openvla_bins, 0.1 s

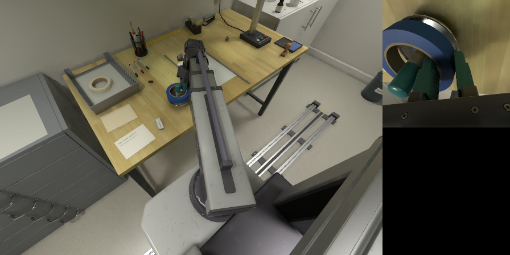R -25 -198 811, -20 66 72, 76 -37 54, 24. Base. Camera 648, 0 -54 -84

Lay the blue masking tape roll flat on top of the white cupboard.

128 123 121 127 127 128 50 128 128 128
